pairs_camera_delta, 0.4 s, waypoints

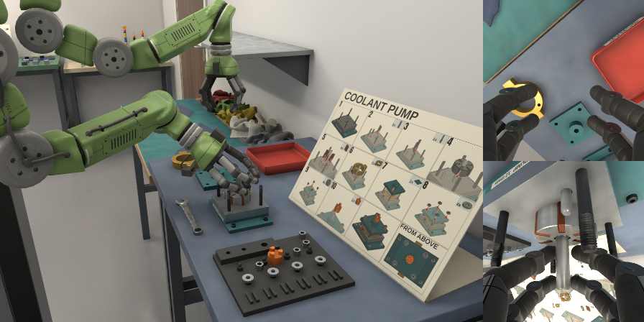R 17 47 935, 78 61 11, 17 -38 91, 15, tips 18 -15 147, 18 16 147, -18 14 146, -18 -14 147. L -55 -162 1218, 1 92 38, 95 11 -31, 55, tips 19 35 146, 18 -36 146, -18 -35 147, -18 35 146. Base. Camera 481, -1 -93 -38

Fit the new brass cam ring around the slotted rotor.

R: position x=+2 y=-12 z=-6 rotation rx=+0.0 ry=+0.0 rz=+0.1 grip=-1 thumb thumb_x=+0 thumb_y=+0 thumb_z=-1 index index_x=+0 index_y=-2 index_z=+0 middle middle_x=+0 middle_y=+0 middle_z=+0 ring ring_x=+0 ring_y=+1 ring_z=-1 | L: position x=+0 y=+0 z=+0 grip=-1 thumb thumb_x=+0 thumb_y=+0 thumb_z=+0 index index_x=+0 index_y=-1 index_z=+0 middle middle_x=+0 middle_y=+0 middle_z=+0 ring ring_x=+0 ring_y=+0 ring_z=+0 | base forward=+0 left=+0 turn_left=+0.0
